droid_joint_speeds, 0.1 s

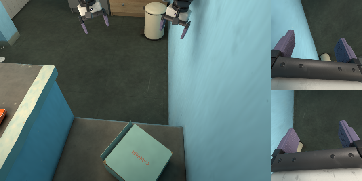R joints 42 31 -70 105 50 -81 -141, 437 -82 378, 6 18 -98, 45 -88 -13, 94. L joints 10 -4 14 107 2 -114 146, 441 274 377, 6 -13 -99, -38 -92 10, 94. Torso joints 483. Base. Camera 1186 178 863, -62 -6 -78, -10 100 0

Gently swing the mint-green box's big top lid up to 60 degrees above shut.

[0.03, 0.00, 0.01, -0.04, 0.02, 0.00, -0.03, 0.00, 0.05, 0.00, -0.01, -0.04, -0.01, 0.01, 0.01, 0.00, 0.000, 0.054, 0.000, -0.15]
